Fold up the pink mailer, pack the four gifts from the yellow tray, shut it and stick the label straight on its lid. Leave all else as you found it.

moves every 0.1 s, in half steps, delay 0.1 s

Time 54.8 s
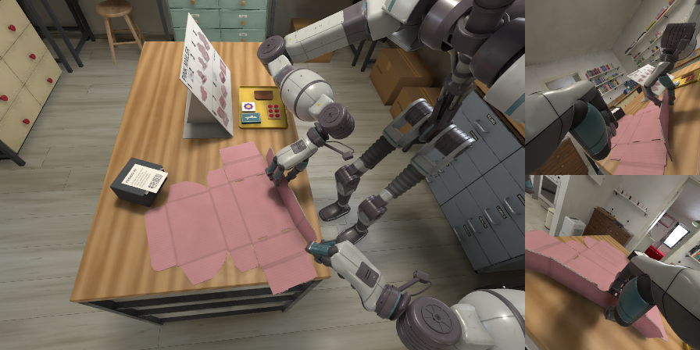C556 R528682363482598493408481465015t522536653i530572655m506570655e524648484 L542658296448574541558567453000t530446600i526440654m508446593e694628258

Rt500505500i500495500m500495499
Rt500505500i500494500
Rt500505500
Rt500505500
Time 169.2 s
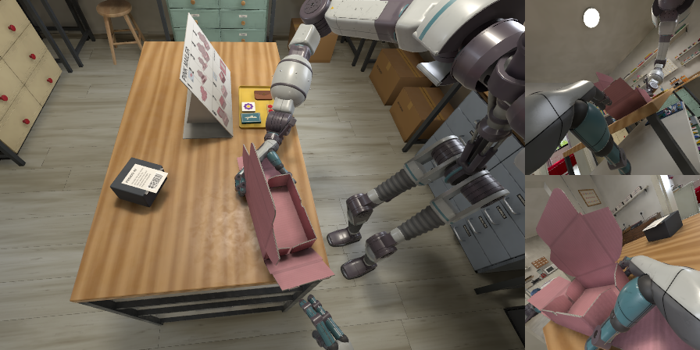C556 R519689359530541414408490463119t534478649i535653638m506652641e563620510 L546695263457553573527585454119t522514652i530370654m506370655e678670234

hold
hold
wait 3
R502498501
hold
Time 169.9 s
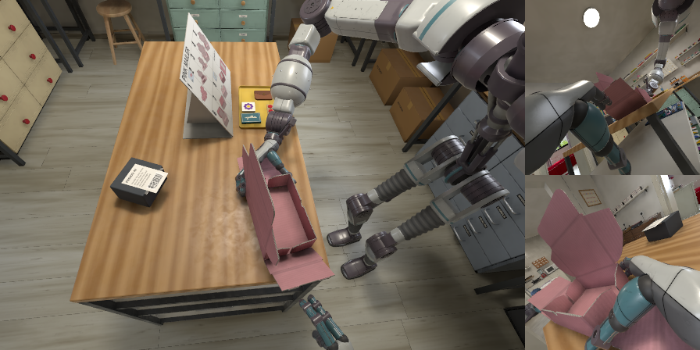C556 R519689359530541414408490463119t534477649i533654638m506650643e563620510 L546695263457553573527585454119t522514652i530370654m506370655e678670234

hold
hold
Rt501500500i502507496m500497503
Rt501500500i503507496
Rt499500500i504507496m500497503
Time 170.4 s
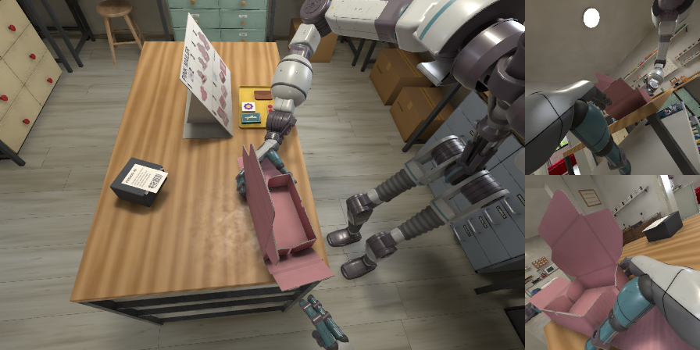C556 R519688359530541414408490463119t534477649i533658636m506649645e563620510 L546695263457553573527585454119t522514652i530370654m506370655e678670234

Rt499500500i501504497m501497503
Ri499502499
Rm501497503
Rm501497503
